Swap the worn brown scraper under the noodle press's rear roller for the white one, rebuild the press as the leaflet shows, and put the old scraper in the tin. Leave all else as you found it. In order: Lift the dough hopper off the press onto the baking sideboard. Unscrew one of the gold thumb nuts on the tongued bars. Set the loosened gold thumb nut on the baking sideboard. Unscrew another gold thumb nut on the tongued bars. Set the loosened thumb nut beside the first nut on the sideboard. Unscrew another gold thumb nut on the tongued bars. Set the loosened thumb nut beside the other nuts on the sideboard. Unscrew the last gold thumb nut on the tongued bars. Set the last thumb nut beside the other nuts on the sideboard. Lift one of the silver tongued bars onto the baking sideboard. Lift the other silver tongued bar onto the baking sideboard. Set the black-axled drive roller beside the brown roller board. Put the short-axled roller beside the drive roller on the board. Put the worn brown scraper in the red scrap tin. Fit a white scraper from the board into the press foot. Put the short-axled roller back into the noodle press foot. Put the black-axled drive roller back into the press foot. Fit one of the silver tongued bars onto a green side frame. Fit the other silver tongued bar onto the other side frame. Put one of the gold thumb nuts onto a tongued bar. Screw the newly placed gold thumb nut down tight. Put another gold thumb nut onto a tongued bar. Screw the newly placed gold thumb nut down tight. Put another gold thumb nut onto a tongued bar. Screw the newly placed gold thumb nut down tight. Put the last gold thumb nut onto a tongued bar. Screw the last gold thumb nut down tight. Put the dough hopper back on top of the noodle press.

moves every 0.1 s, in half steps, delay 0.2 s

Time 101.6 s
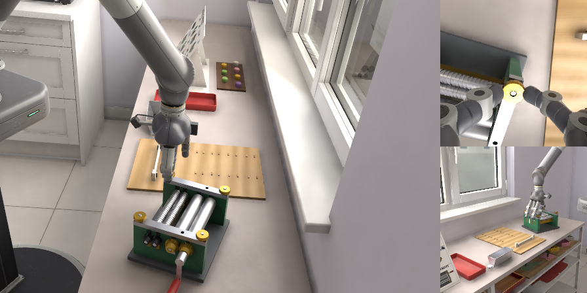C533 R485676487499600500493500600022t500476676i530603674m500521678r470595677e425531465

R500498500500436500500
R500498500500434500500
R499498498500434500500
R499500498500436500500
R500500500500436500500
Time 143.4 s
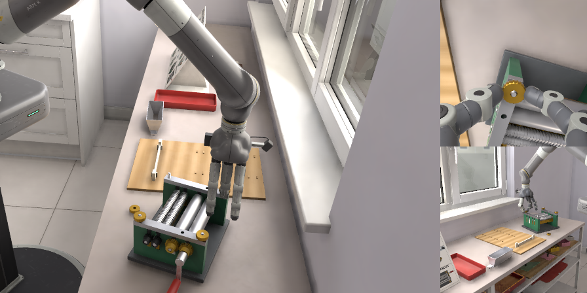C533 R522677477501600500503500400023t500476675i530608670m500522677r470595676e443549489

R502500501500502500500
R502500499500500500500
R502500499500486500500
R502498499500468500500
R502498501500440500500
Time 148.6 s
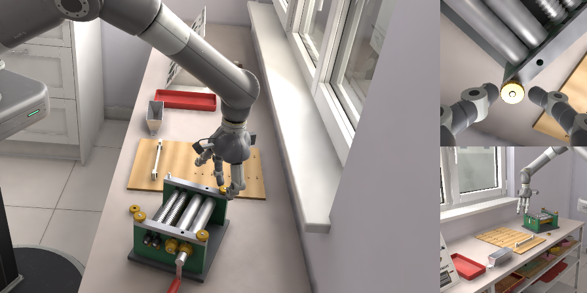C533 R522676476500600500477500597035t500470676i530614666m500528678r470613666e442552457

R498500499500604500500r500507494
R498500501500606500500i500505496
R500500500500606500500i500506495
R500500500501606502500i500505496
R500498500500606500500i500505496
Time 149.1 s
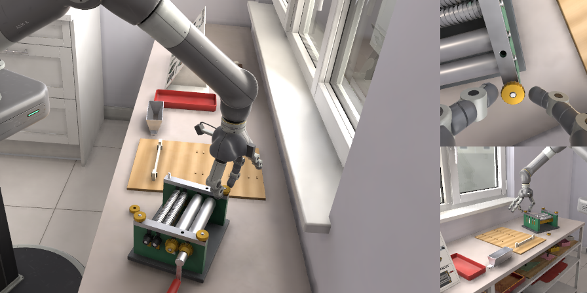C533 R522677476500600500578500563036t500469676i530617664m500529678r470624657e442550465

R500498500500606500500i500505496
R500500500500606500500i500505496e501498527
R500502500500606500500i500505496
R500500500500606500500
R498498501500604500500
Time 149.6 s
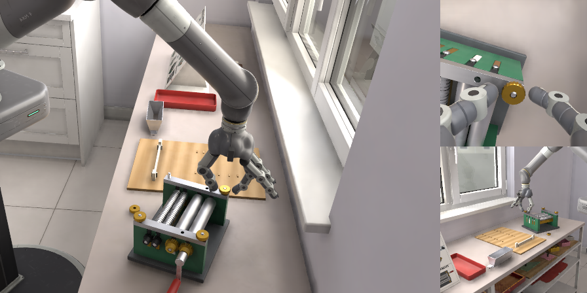C533 R522677477500600501597500475036t500469676i530623659m500529678r470624657e443549474

R498500501500604500500
R500500500500606500500i500502498
R500500500500606500500
R500500500500606500500
R500500500500606500500
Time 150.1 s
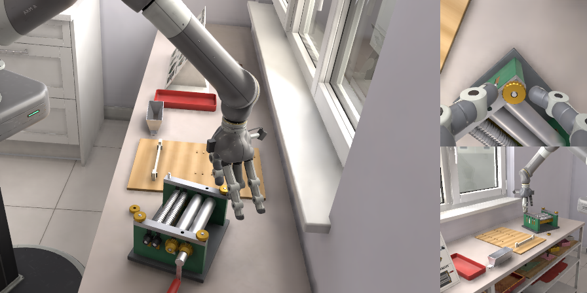C533 R523676477500600501518501402036t500469676i530623659m500529678r470624657e443549484

R500500500500606500500
R498500501498604501500
R498500501498604501500
R500500500500606500500i500503497
R500500500500606500500
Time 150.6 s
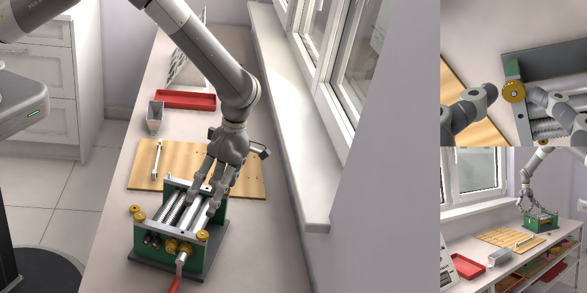C533 R523676476500600500432500427036t500469676i530623659m500529678r470624657e443551496

R500500500500606500500
R500500500498606501500
R500500500498606501500
R500500500500588500500
R498500499500564500500
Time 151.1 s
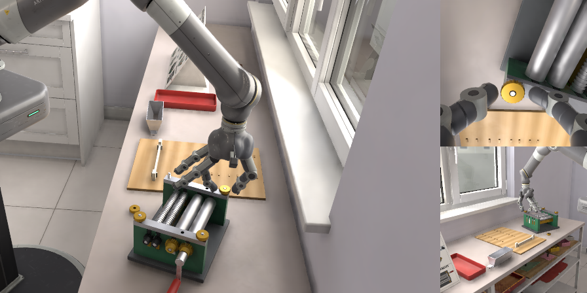C533 R523676476500600500405500530036t500469676i530622659m500529678r470624657e444556507

R499500498500550500500
R500502500498544501500
R499502498498540501500e501532543
R500500500500526500500e501530541
hold
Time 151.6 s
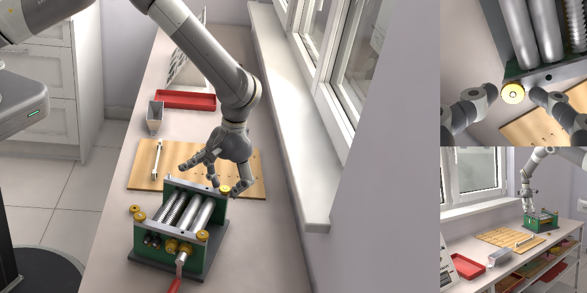C533 R522677475499600499426500567036t500469676i530622659m500529678r470624657e444561515

hold
hold
Rt500504500i500502498m500496500
hold
Rt500504500m500496500
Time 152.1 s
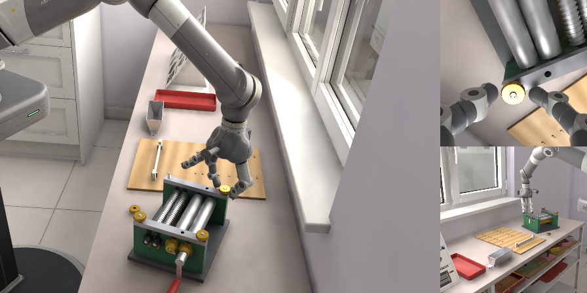C533 R522677476500600499428500570035t500470676i530622659m500528678r470624657e444563517

Rt500504500i500503497m500496500
Rt500504500m500496500
Rt500499500m500496500
Rt500501500m500499500
Rt500504499i500502498m500493498r500498502
Rt500510497i500499501m500487495r500495505
Rt500512496i500495504m500483494r500493506
Ri500493506r500492506
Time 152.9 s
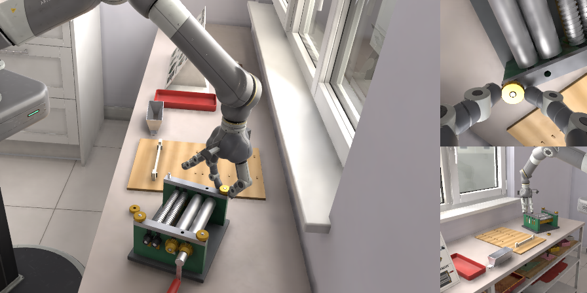C533 R522677476500600499428500570024t500474676i530620661m500522678r470623658e444563517

R500498500t500512496i500492506r500492506
Ri500493505m500484494r500492506
Ri500495503r500492505
Rr500492505
Ri500501499r500492505
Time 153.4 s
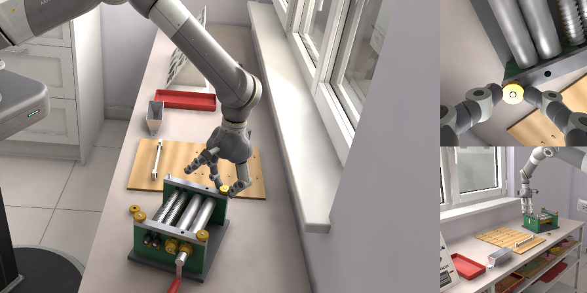C533 R522677476499600499428500570023t500475675i530607671m500521677r470611668e444563517

Rr500492505
Rr500492505
R498496501
hold
hold
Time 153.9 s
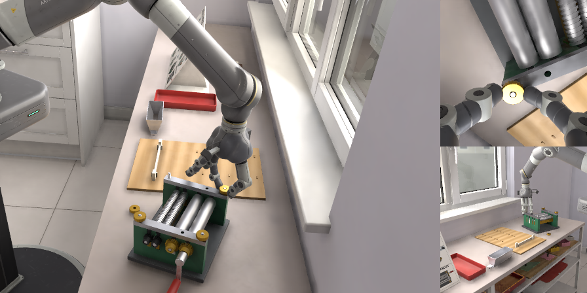C533 R522677476499600499428500570023t500475675i530603673m500521678r470599675e444562517

R498498501500456500500
R498498501500412500500
R498498501500398500500
R500496500500398500500
R499498498500398500500
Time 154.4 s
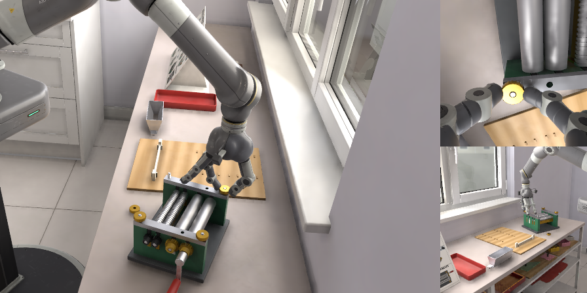C533 R522677476500600499401500515023t500475675i530603673m500521677r470598676e444558512

R499498498502398499500
R500496500502400499500
R500498500500400500500
R500498500500398500500
R500498500500398500500
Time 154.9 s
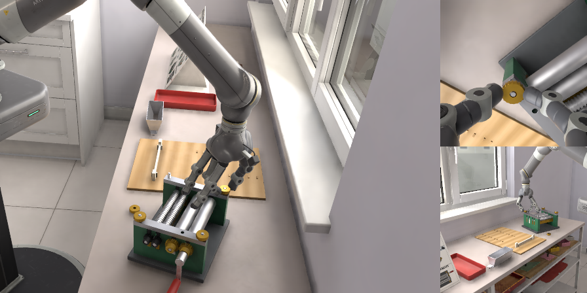C533 R523677476500600499433500426023t500475675i530603673m500521678r470598676e443552501

R500498500502400499500
R500498500502400499500
R500498500500400500500
R500498500500398500500
R502498499500398500500
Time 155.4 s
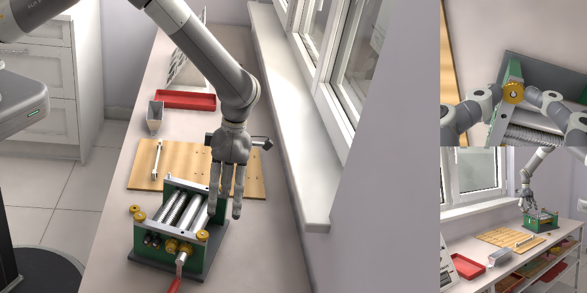C533 R523676477501600500515500401023t500476675i530603673m500521678r470598676e443549490

R502498499500404500500
R500498500500428500500
R500496500502448499500
R500496500501436502500
R502498499500416500500
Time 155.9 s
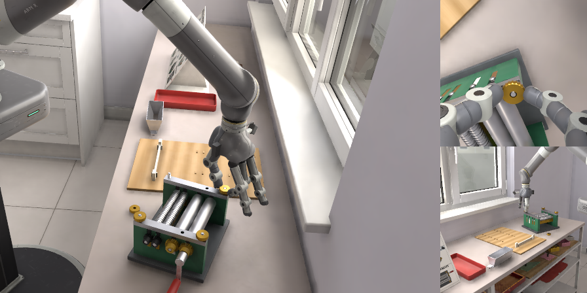C533 R522676477501600501581500441023t500476675i530603673m500521678r470598676e443548482

R502498501500406500500
R501496502500404500500
R501498502500402500500
R501498502500402500500
R501498502500404500500
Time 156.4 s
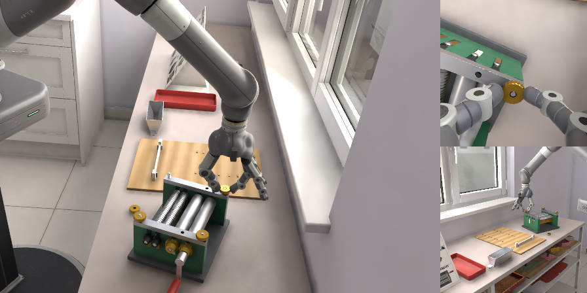C533 R522676476500600500594500535023t500475675i530603673m500521678r470598676e442548473

R501498502500404500500
R501498502500402500500
R499498502501402502500
R499498502501404502500
R499498502500404500500
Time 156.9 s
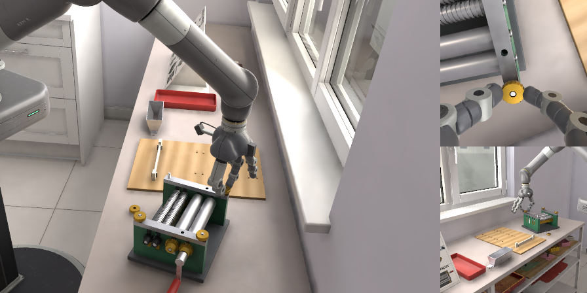C533 R522676476499600500535500594023t500475675i530603673m500521678r470598676e442550465

R499498502500402500500
R498498501500402500500
R500498500500404500500
R500498500500404500500
R500498500500404500500
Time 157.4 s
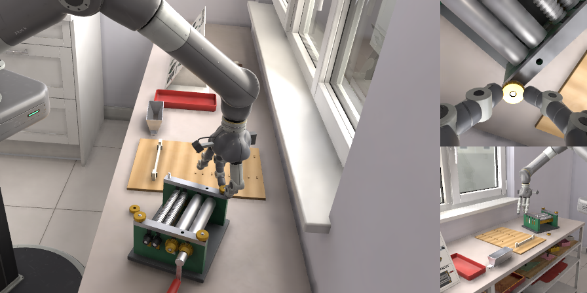C533 R522676476500600499445501583023t500475675i530603673m500521678r470598676e442552457

R500500500500410500500
R500500500500444500500
hold
hold
hold
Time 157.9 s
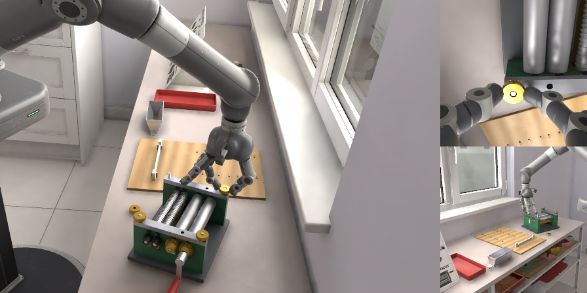C533 R522676476500600499406501535023t500476675i530603673m500521678r470598676e442554453

Rt500505498i500503498m500491497
Rt500499500i500501500m500499500
Rt500498500m500501500
R500500500500506500500t500497500m500503500
R500500500500544500500t500496500m500503500
R498500501500582500500t500496500i500506496m500505500r500508496
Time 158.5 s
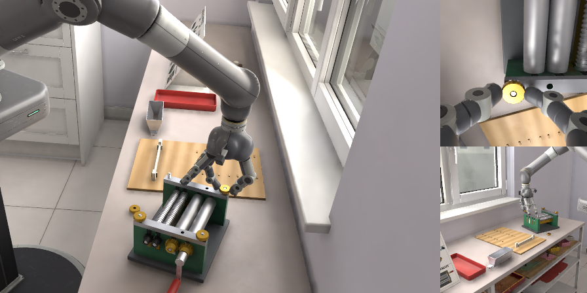C533 R523676476500600499407501536026t500474675i530603674m500523678r470598676e442554453

R498498501500598500500i500513491r500515491
R500498500500602500500i500516488r500518488
R499500498500602500500t500499500i500514489r500512491
R499500498500600500500i500510492m500501500r500510492
R500500500500600500500i500506495r500509493
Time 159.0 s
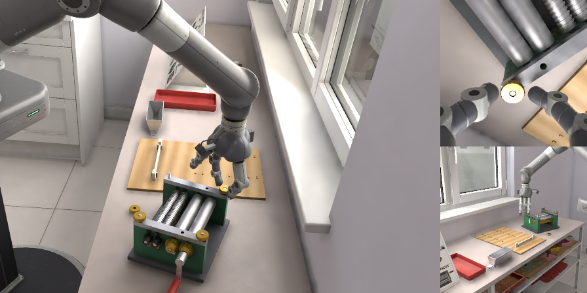C533 R522676476500600499472500596036t500470676i530618663m500528678r470615665e442551460

R500500500500602500500i500503497r500507494
R498500501500602500500
R498498501500600500500i500503498r500502498
R498498501500600500500i500503497
R500500500500600500500i500504496
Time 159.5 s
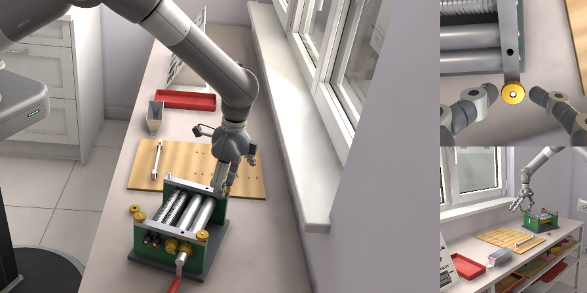C533 R521676476499600500565500576036t500469676i530621660m500529678r470624658e442549468

R500500500500600500500
R500500500500602500500i500501499
R498500501500600500500
R500500500500600500500
R500500500500600500500
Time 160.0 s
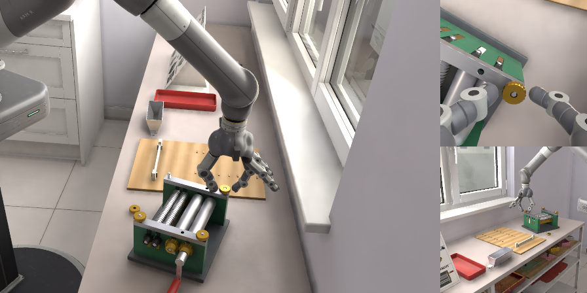C533 R522676477499600501600501498036t500469676i530625657m500529678r470624657e443548477

R500500500500600500500
R500500500499600498500
R500500500499600498500
R498500501500600500500
R498500501500600500500
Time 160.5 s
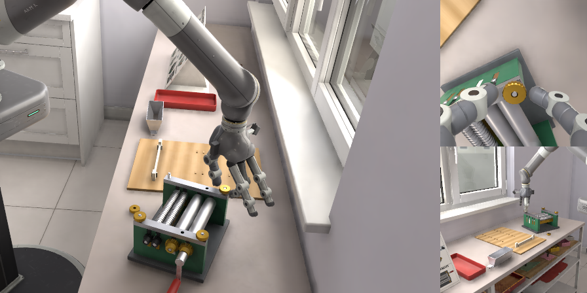C533 R522676477501600501554500416036t500469676i530625657m500529678r470624657e443548487

R500500500500600500500
R500498500500602500500
R500498500500600500500
R500500500500600500500
R500502500500600500500
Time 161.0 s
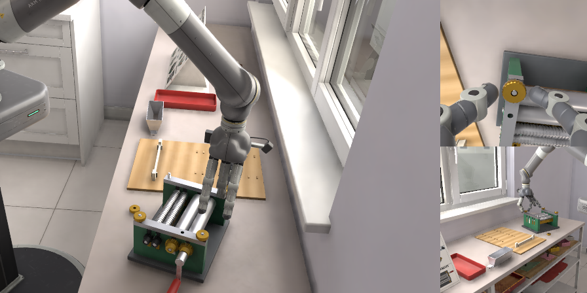C533 R523676477501600500460501409036t500469676i530625657m500529678r470624657e443550497

R500500500500600500500
R500500500500600500500
R500500500500600500500
R500500500500600500500
R500500500501600502500
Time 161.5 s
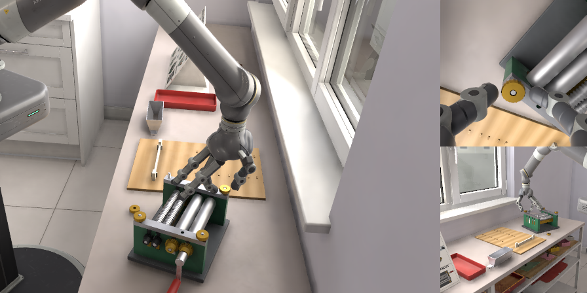C533 R523676476501600500402501483036t500469676i530625657m500529678r470624657e443555508

R500500500501600502500
R500500500498594501500
R500500500498558501500
R500500500500518500500
hold
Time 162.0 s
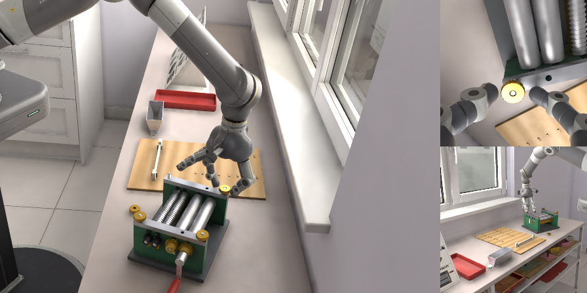C533 R522676476500600499428500569036t500469676i530625657m500529678r470624657e444562517

hold
Rt500504500m500496500
Rm500495500
Rt500504500m500495500
Rt500504500m500495500
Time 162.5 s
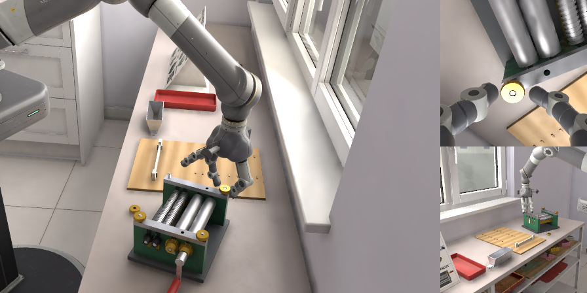C533 R522676476500600500428500570033t500471676i530625657m500527678r470624657e444562517

Rt500499500m500495500
Rt500499500m500499500
Rt500504499i500498502m500494498r500499501
Rt500509497i500494505m500488495r500493506
Rt500513496i500493506m500483493
Ri500492506r500492506
